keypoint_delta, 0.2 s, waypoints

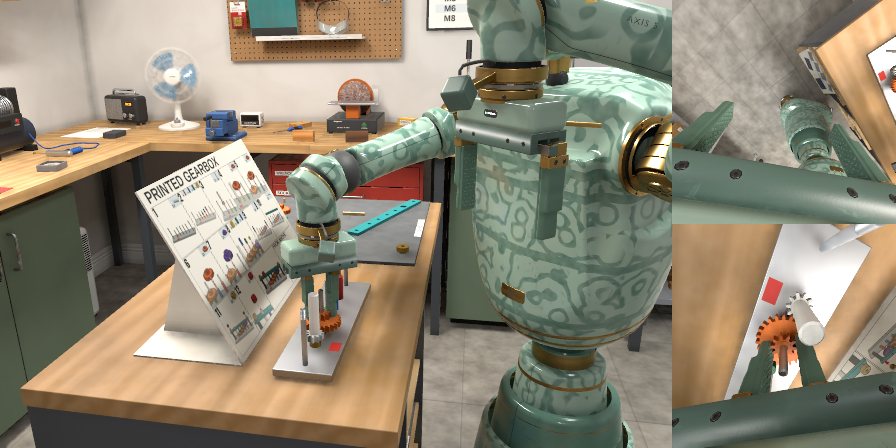R -35 437 886, 0 100 0, -92 0 -39, 27. L 173 195 622, 0 100 0, -47 0 88, 110. Base. Camera 490, -1 31 95, 100 3 0

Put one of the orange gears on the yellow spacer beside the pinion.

R499505501476499489524500509 L500500500
